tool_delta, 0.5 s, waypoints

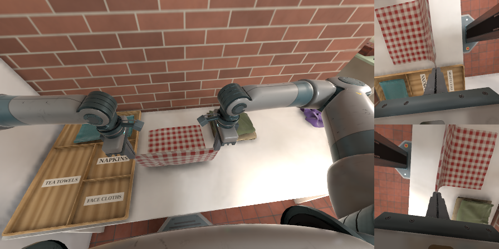R 126 504 289, -1 100 0, -12 0 99, 2. L -224 500 249, 0 100 0, 12 0 -99, 2. Base. Head -7 51. Camera 1577, 0 78 63, 100 0 0

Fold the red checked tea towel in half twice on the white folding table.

R501581537503499500503 L500419532497500500499 B500500500
